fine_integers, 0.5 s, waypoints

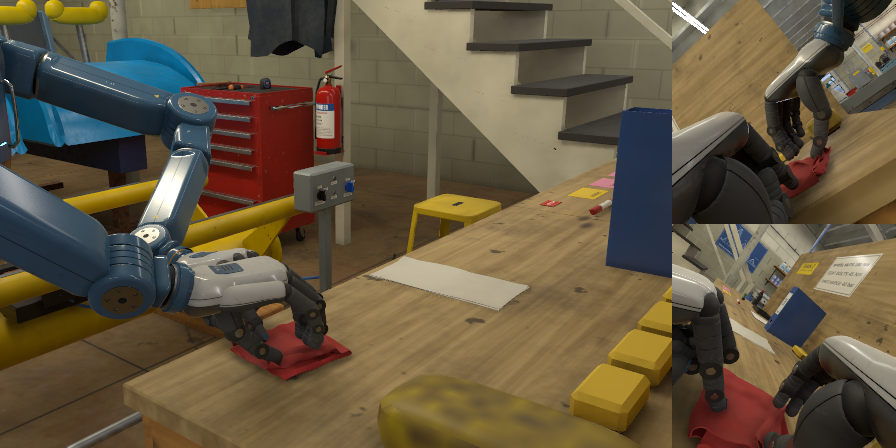R 709 -443 896, 46 19 -87, 81 31 50, 32, tips 21 40 176, 30 93 178, 6 93 178, -18 94 173, -39 97 155. L 662 -351 868, 54 -48 -69, -52 46 -72, 0, tips 30 -63 114, 31 -85 182, 9 -62 106, -14 -57 94, -31 -55 85. Camera 681 -1382 1345, 10 96 -28, 99 -11 -1
70892,-44313,89635,15750,23072,6238,3187,2075,3992,17633,2962,9269,17794,576,9349,17822,-1779,9364,17254,-3904,9660,15503,66182,-35058,86850,-10797,23987,-10253,0,2982,-6326,11359,3057,-8493,18172,879,-6177,10580,-1406,-5689,9361,-3139,-5499,8516

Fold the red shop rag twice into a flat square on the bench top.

70888,-44409,89534,15730,23060,6237,3601,1914,3538,17719,2959,9274,17793,579,9353,17818,-1777,9343,17254,-3896,9622,15502,66165,-35080,87212,-11760,26136,-6735,0,2981,-6244,11417,3073,-9217,18296,865,-6163,10583,-1408,-5706,9410,-3140,-5478,8502
